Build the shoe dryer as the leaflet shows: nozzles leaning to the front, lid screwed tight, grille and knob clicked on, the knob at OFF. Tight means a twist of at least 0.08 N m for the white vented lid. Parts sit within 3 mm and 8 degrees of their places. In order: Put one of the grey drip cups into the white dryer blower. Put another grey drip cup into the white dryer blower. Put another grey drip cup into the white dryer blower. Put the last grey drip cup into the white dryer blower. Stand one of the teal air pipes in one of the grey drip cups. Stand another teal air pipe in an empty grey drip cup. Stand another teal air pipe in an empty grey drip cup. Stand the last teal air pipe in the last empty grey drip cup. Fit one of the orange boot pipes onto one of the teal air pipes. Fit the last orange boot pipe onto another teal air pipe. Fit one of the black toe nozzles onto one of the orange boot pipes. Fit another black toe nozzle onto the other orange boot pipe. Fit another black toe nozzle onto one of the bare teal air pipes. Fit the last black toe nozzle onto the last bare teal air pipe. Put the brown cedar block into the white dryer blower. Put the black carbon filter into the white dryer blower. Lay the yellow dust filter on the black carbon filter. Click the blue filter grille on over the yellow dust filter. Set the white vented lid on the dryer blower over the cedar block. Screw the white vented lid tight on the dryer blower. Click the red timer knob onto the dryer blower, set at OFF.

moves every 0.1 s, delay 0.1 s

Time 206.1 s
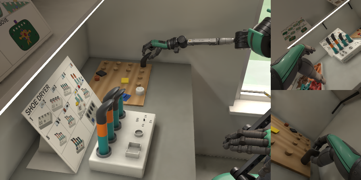C533 R519681625441580510421440513023t515528624i524566625m507565625r490540566l479539559e643641589 L567624369444579526571562466096t515512623i521394624m504394625r487393622l472396602e674649365

Rt500498500i499495500m500501500
Rt500507498i499498499m499495498r500500499
Rt501515495i498494498m499491496r500500497l500500498
Rt502520493i499493497m499490496l501500497
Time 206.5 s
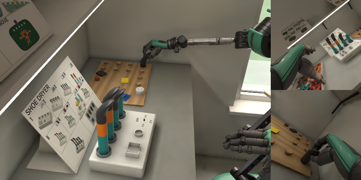C533 R519680625441580510421440513019t515528625i524562626m506562626r490540566l479539559e643641589 L567624369444579526571562466096t515512623i521394624m504394625r487393622l472396602e674649365

Rr500500497
Rt502519494i499491497m500490496r500500497l501501497
R500497500m500489496
R500493500t501519494i498490497r500500497l500500498
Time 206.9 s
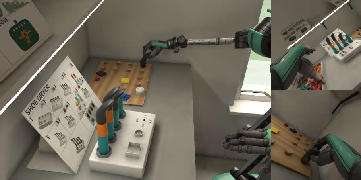C533 R519681625441580510421440513016t516531624i524562625m506561625r491540562l479539556e643641589 L567624369444579526571562466096t515512623i521394624m504394625r487393622l472396602e674649365

R500485500t501520493r500500497l500500498
R500478499t501521493l500500498
R499471494m499489495r499501498l500501498
R498468488r499501498l500501498
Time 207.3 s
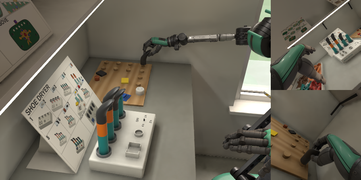C533 R519675625441580510421440513016t515530624i524561625m506561626r491540559l479540553e644634592 L567624369444579526571562466096t515512623i521394624m504394625r487393622l472396602e674649365

R496475479
R494485473
R494492471500500500500r500502499l500501499e487458504
R493491467e486465501
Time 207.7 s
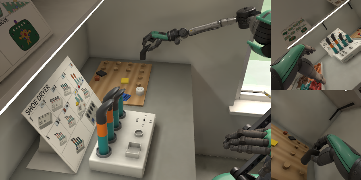C533 R517665618441580510421440513016t515530624i524561625m506561626r490541557l478541552e642611598 L567624369444579526571562466096t515512623i521394624m504394625r487393622l472396602e674649366

R492488461
R491484455500501500500
R492486452
R491485452
